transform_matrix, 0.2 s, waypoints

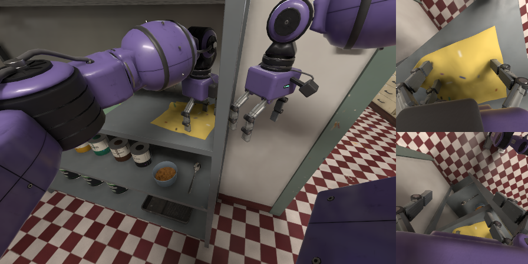R 435 -361 971, 0 0 -100, 0 100 0, 128. L 602 -266 922, 1 -1 -100, -40 92 -1, 128. Camera 213 -41 1231, 68 -38 -62, -48 -87 0
right matrix: -1.000 0.001 0.001 0.435 0.001 1.000 -0.001 -0.361 -0.001 -0.001 -1.000 0.971; gripper: 0.128
left matrix: -0.915 -0.403 0.007 0.602 -0.403 0.915 -0.013 -0.266 -0.001 -0.015 -1.000 0.922; gripper: 0.128

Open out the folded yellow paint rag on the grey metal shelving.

right matrix: -1.000 0.001 0.001 0.436 0.001 1.000 0.000 -0.361 -0.001 0.000 -1.000 0.971
left matrix: -0.917 -0.399 0.005 0.603 -0.399 0.917 -0.007 -0.266 -0.002 -0.009 -1.000 0.920; gripper: 0.126
